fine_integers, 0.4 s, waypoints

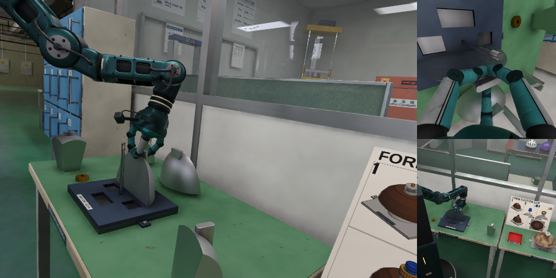R 234 -386 141, 28 45 -85, 89 22 41, 10, tips 0 -5 150, 5 3 152, -25 14 152. Base. Camera -447 -681 334, 97 14 -18, 16 -98 11
23436,-38588,14101,-17392,-24234,-8509,975,0,-524,15021,473,273,15174,-2496,1441,15175,0,0,0

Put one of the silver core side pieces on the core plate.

23395,-38567,13626,-17390,-24262,-8523,3458,0,2332,12822,-3159,-1845,11268,1465,-836,12291,27,0,0
